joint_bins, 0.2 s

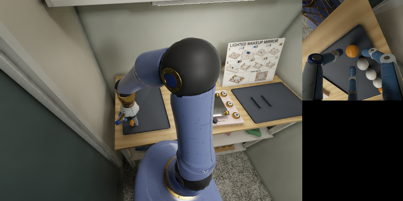R joints -21 16 13 125 -5 39 12, 361 195 88, 0 0 -100, 90 43 0, 51, tips 0 -33 147, 29 16 147, -29 17 146. Torso joints 531. Base. Camera 13 140 707, 59 -9 -80, -15 -99 0

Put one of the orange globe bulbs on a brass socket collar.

120 137 119 132 128 115 128 91 128 128 128 128 128 128 128 128 128 128 128 128 128
